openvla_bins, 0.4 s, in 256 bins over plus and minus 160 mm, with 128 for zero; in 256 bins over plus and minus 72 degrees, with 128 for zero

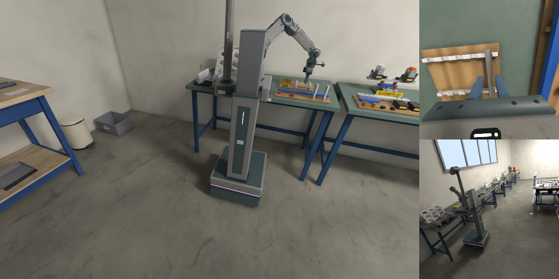R 814 -491 1598, -1 82 57, -39 52 -76, 27. Base. Camera 569, 0 -82 -57

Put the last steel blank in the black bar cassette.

128 133 132 128 128 128 63 128 128 128
